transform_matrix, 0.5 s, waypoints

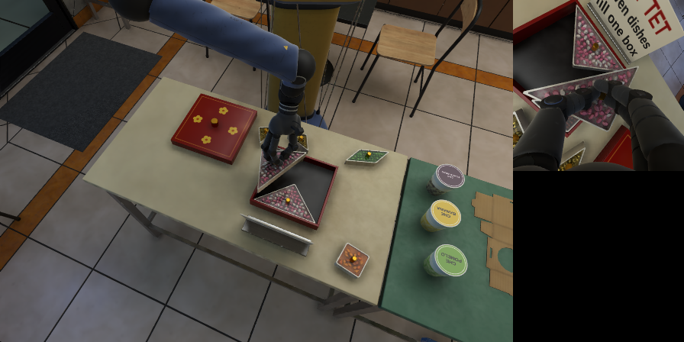R 695 -143 933, 48 -11 -87, 36 -88 31, 0, tips 0 -8 174, 15 2 174, -15 20 178. Base. Camera 1228 -213 1817, -48 -1 -88, -1 100 0
matrix: 0.801 0.363 0.475 0.695 0.463 -0.880 -0.108 -0.143 0.379 0.306 -0.873 0.933; gripper: 0.000; thumb: 0.000 -0.008 0.174; index: 0.015 0.002 0.174; middle: -0.015 0.020 0.178
base: 0.000 0.000 0.000

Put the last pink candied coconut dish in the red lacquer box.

matrix: 0.508 0.723 0.467 0.757 0.772 -0.623 0.124 0.004 0.381 0.297 -0.875 0.915; thumb: 0.000 0.009 0.165; index: 0.015 -0.008 0.170; middle: -0.015 -0.001 0.170
